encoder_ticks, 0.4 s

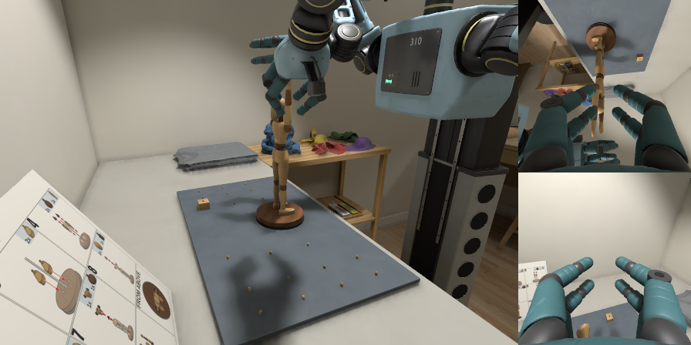R joints 149 7 -126 131 -132 85 47, 494 -42 1209, 99 -9 -8, -9 -100 0, 29, tips 19 -23 131, 19 23 131, -19 23 131, -19 -23 131. L joints 121 61 -116 100 -39 67 25, 474 163 1111, -2 -67 -74, 100 -3 0, 22, tips 18 20 131, 19 -19 131, -19 -19 131, -19 19 131. Torso joints 719. Base. Camera 634 685 1165, -18 -93 -34, -98 19 -2
3748,2122,612,3539,550,3016,2578,29,19,-23,131,19,23,131,-19,23,131,-19,-23,131,3419,2741,727,3184,1610,2808,2338,22,18,20,131,19,-19,131,-19,-19,131,-19,19,131,719,0,0,2048

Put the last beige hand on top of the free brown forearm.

3718,2312,620,3500,704,2954,2377,29,19,-23,130,19,23,131,-19,23,131,-19,-24,131,3574,2632,729,3233,1554,2760,2692,24,18,20,131,19,-20,131,-19,-20,131,-19,20,131,720,0,0,2048
